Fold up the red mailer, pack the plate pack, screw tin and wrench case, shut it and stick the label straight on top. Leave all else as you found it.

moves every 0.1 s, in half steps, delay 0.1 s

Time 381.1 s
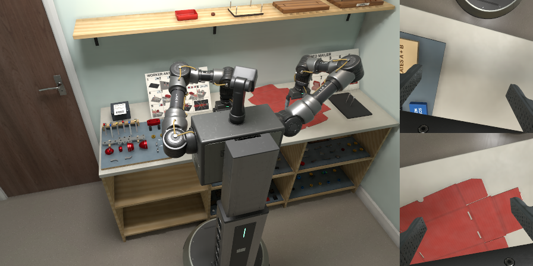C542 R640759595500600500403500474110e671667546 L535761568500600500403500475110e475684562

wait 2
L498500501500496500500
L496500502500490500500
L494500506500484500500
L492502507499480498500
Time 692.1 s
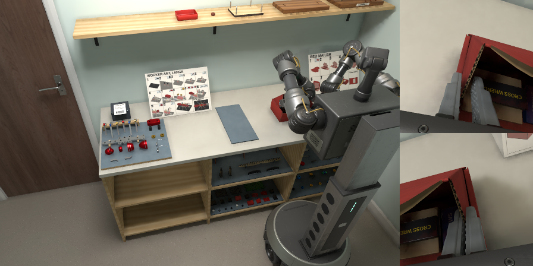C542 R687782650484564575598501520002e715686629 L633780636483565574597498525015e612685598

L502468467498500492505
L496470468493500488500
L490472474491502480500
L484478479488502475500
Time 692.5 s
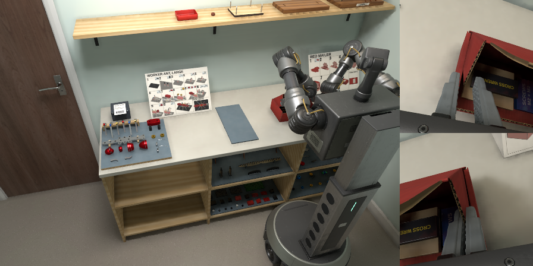C542 R687782650483564575598501520002e715686629 L633774630488568573597492524020e610680596

L480480481486500471500
L478484485486500467500
L474486487486502467504e342518441
L474488489485502465500
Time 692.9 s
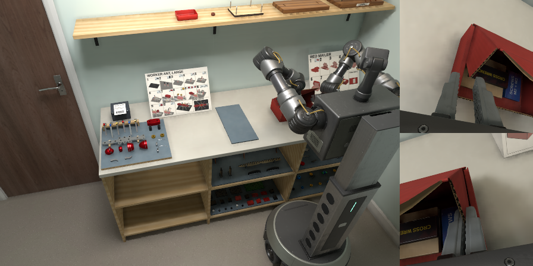C542 R687782650483564575598501520002e715686629 L628770626505576565592471526024e575678586

L475488491485502465500
L477488492485502465500
L477484492485502465500
L476482493485502465500
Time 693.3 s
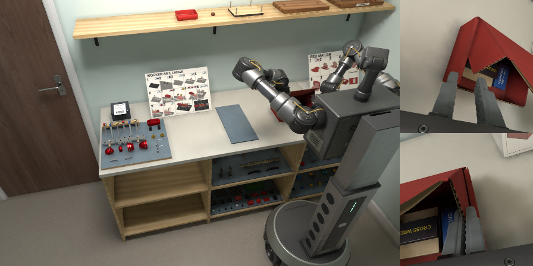C542 R687782650484564575598502520002e715686629 L624767624523579557584455529024e556684575

L476484493485502465504
L481484495485502465500
L486486496485502465500
L490484499485500465500
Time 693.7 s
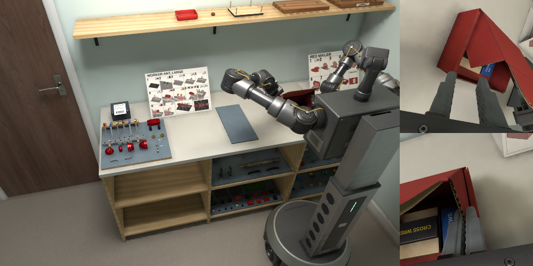C542 R687782650484564575598502520002e715686629 L619764623543576549571438534028e540692560

L495486498485500465500
L501488502485502465500
L507492505486502467500e487524484
L510492510486500467500
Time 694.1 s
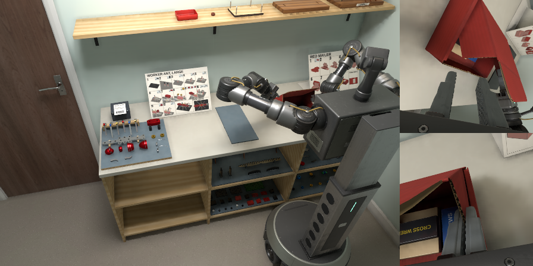C542 R687782650484565575598501520002e715686629 L618761623561568540554427541028e534698552

L513492511485500465504
L515492510485502465500
L515490510486502467500
L515492510486502467500
